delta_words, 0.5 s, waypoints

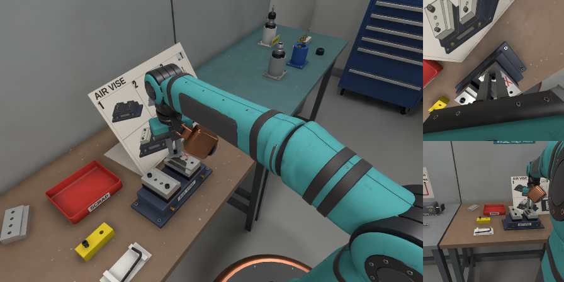R -109 556 555, 0 100 0, 90 0 44, 11. Camera 1525, 0 68 73, 100 0 0

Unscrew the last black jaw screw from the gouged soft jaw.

R away 1 cw 34 open 15
